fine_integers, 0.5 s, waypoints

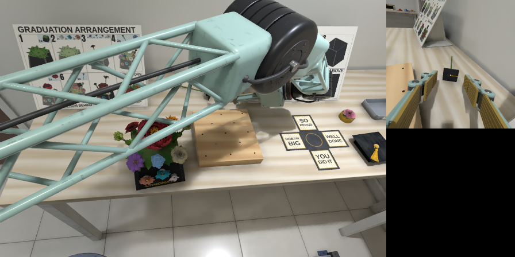R 954 28 54, -24 85 -47, 96 28 0, 74. Base. Camera 340 -270 671, 50 35 -80, 63 -77 6
95433,2796,5367,-12947,-17234,-7834,7353,0,0,0

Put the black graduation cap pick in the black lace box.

94260,7124,2876,-12935,-17170,-7820,7354,-7,2,2
